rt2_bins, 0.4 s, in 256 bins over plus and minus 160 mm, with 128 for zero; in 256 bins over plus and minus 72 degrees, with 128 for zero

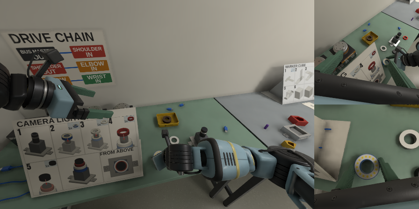R 440 -25 39, 48 26 -84, 49 -87 1, 57. L 457 168 336, 59 -51 -63, -73 -67 -14, 110. Base. Camera 163 -3 547, 80 -3 -60, -4 -100 0

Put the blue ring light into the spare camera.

0 144 90 177 128 128 113 147 128 128 128 128 128 128 0 128 128 128
